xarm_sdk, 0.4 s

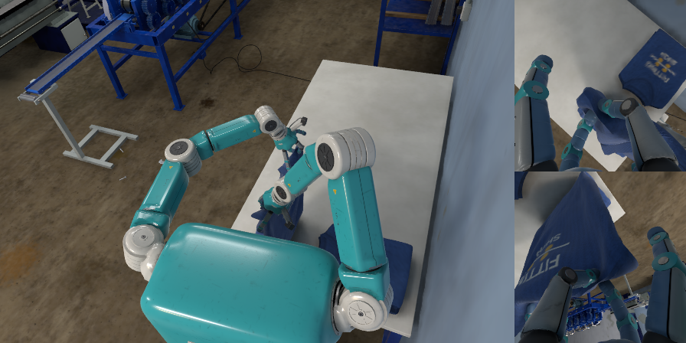R 347 50 438, 21 43 -87, 3 89 45, 1, tips 0 -9 121, 75 0 122, 0 6 120, -75 0 122. L 611 16 441, 28 -38 -88, -22 -92 32, 2, tips 0 5 121, 76 0 122, 0 -10 120, -85 0 118. Base. Camera -340 -234 1425, 62 27 -74, 29 -95 -11
right.set_servo_cartesian([346.9, 50.3, 438.3, 152.7, 10.2, 172.9])
right.set_gripper_position(9)
right.move_thumb(0.0, -8.5, 121.4)
right.move_index(75.3, 0.0, 121.6)
right.move_middle(0.0, 6.3, 119.5)
right.move_ring(-75.2, 0.0, 122.0)
left.set_servo_cartesian([611.0, 16.4, 440.9, 160.0, -20.0, -6.5])
left.set_gripper_position(11)
left.move_thumb(0.0, 5.2, 121.4)
left.move_index(75.5, 0.0, 121.7)
left.move_middle(0.0, -9.8, 120.4)
left.move_ring(-84.8, 0.0, 117.7)
base.move(0.0, 0.0, 0.0)

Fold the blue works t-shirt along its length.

right.set_servo_cartesian([343.6, 18.2, 406.7, 154.2, 10.4, 172.8])
right.set_gripper_position(0)
right.move_thumb(0.0, 5.2, 112.1)
right.move_index(76.0, 0.0, 121.7)
right.move_middle(0.0, -11.0, 107.6)
right.move_ring(-75.4, 0.0, 121.7)
left.set_servo_cartesian([607.6, -15.1, 408.2, 157.5, -19.9, -6.5])
left.set_gripper_position(0)
left.move_thumb(0.0, -8.7, 112.2)
left.move_index(75.6, 0.0, 121.6)
left.move_middle(0.0, 9.0, 108.2)
left.move_ring(-84.9, 0.0, 117.7)
